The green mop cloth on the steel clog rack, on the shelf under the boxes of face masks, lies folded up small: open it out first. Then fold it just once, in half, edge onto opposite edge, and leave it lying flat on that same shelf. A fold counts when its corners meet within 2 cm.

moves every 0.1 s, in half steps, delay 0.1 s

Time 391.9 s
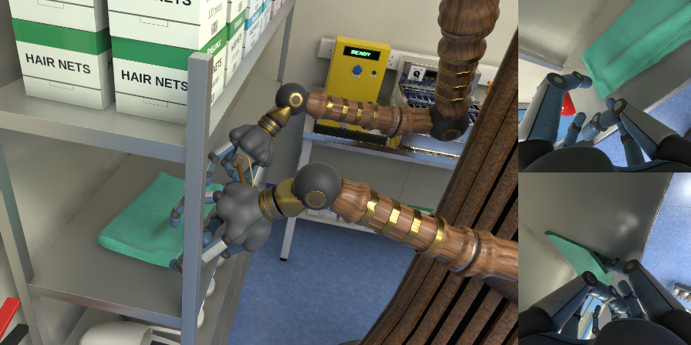C533 R498649461444574462556500417000t500534622i512500679m500554679r456500679e642601493 L488641403425565516521500598018t500466622i545500679m500428679r483500679e641613373

R522500493499500502500
R525498493
R528496491498500503500
R533496491495500507500
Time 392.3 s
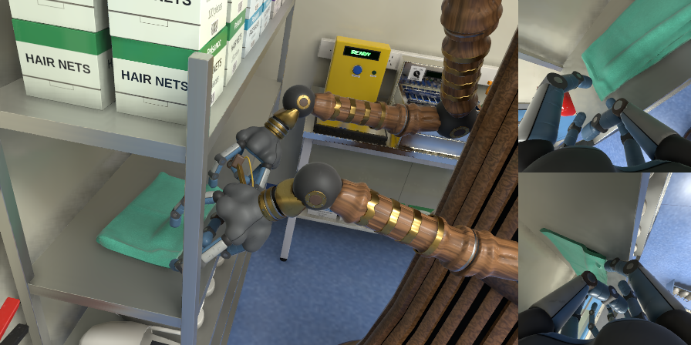C533 R502649459443573462556500417001t500534622i512500679m500554679r456500679e647598494 L487641403425565516521500598018t500466622i545500679m500428679r483500679e641613373

R538496490493500510500
R542494488492500511500
R544494487492498511500
R534494490494498508500e536474501
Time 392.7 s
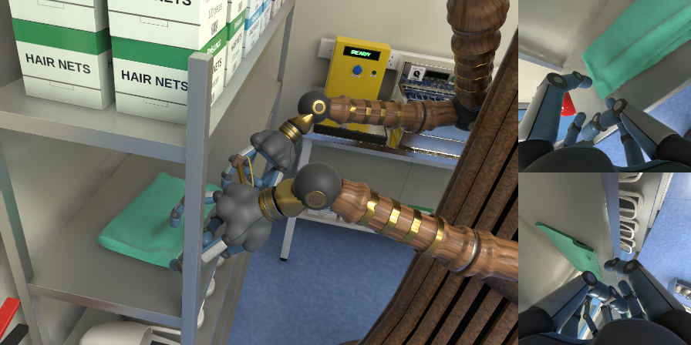C533 R510648456438567459556500417000t500534622i512500679m500554679r456500679e658591495 L488641403425565516521500598018t500466622i545500679m500428679r483500679e641613373

R522496493497500505500e522484496
R511498495
hold
hold
